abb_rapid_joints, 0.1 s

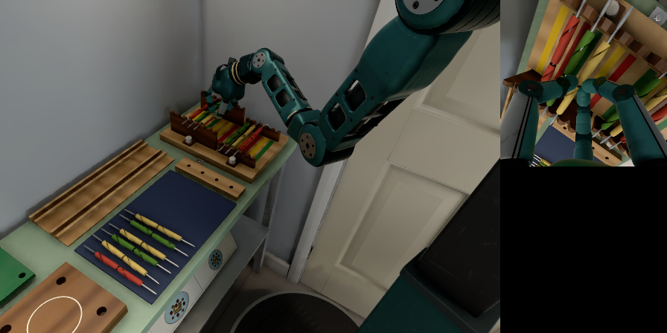R joints 11 15 91 34 -58 139, 582 -24 89, 29 10 -95, -87 -39 -31, 3, tips 0 -17 152, 6 3 151, -5 3 151. Torso joints 717. Base. Camera -108 453 653, 54 -50 -67, -60 -79 10
MoveAbsJ [11.3,14.5,91.1,34.0,-57.8,138.9], vmax, fine, tool0;
g_MoveTo 3.1;
Set_thumb [0.0,-17.0,151.6];
Set_index [5.7,3.3,151.0];
Set_middle [-5.2,3.0,150.6];
Set_torso [716.8];
Set_base [0.0,0.0,0.0];

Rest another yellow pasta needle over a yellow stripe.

MoveAbsJ [11.2,14.5,91.2,34.0,-57.7,139.0], vmax, fine, tool0;
g_MoveTo 11.1;
Set_thumb [0.0,2.0,141.6];
Set_index [-16.3,-8.7,134.0];
Set_middle [15.8,-9.0,134.6];
Set_base [-0.1,0.0,0.0];
